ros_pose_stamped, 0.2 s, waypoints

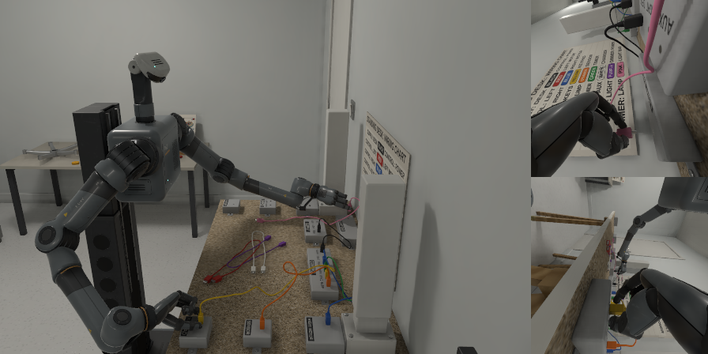R 282 -442 54, 88 11 -47, 4 95 30, 11, tips 17 27 123, 25 66 125, 6 44 75, -13 40 66. L 794 239 96, 91 10 -39, -24 91 -34, 1, tips 17 -34 123, 24 -58 125, 6 -45 63, -14 -43 56. Base. Camera 497 -1399 808, -3 94 -34, 100 3 0
right_pose: {position: {x: 0.2816, y: -0.4424, z: 0.0543}, orientation: {x: 0.096, y: 0.852, z: 0.119, w: 0.500}}
right_gripper: {position: 0.0112}
right_thumb: {thumb_x: 0.0165, thumb_y: 0.0272, thumb_z: 0.1233}
right_index: {index_x: 0.0252, index_y: 0.0658, index_z: 0.1252}
right_middle: {middle_x: 0.0056, middle_y: 0.0440, middle_z: 0.0749}
right_ring: {ring_x: -0.0131, ring_y: 0.0405, ring_z: 0.0663}
left_pose: {position: {x: 0.7945, y: 0.2393, z: 0.0958}, orientation: {x: -0.200, y: 0.811, z: -0.075, w: 0.545}}
left_gripper: {position: 0.0014}
left_thumb: {thumb_x: 0.0166, thumb_y: -0.0335, thumb_z: 0.1231}
left_index: {index_x: 0.0245, index_y: -0.0579, index_z: 0.1246}
left_middle: {middle_x: 0.0056, middle_y: -0.0449, middle_z: 0.0634}
left_ring: {ring_x: -0.0136, ring_y: -0.0433, ring_z: 0.0560}
base: {forward: 0.0000, left: 0.0000, turn_left: 0.000}

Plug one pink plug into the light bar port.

right_pose: {position: {x: 0.2812, y: -0.4421, z: 0.0539}, orientation: {x: 0.095, y: 0.852, z: 0.117, w: 0.501}}
right_gripper: {position: 0.0119}
right_thumb: {thumb_x: 0.0167, thumb_y: 0.0273, thumb_z: 0.1234}
right_index: {index_x: 0.0251, index_y: 0.0658, index_z: 0.1252}
right_middle: {middle_x: 0.0056, middle_y: 0.0440, middle_z: 0.0751}
right_ring: {ring_x: -0.0133, ring_y: 0.0406, ring_z: 0.0658}
left_pose: {position: {x: 0.7944, y: 0.2413, z: 0.0878}, orientation: {x: -0.196, y: 0.814, z: -0.073, w: 0.541}}
left_gripper: {position: 0.0000}
left_thumb: {thumb_x: 0.0215, thumb_y: -0.0525, thumb_z: 0.1164}
left_index: {index_x: 0.0225, index_y: -0.0401, index_z: 0.1168}
left_middle: {middle_x: 0.0056, middle_y: -0.0449, middle_z: 0.0628}
left_ring: {ring_x: -0.0135, ring_y: -0.0429, ring_z: 0.0564}
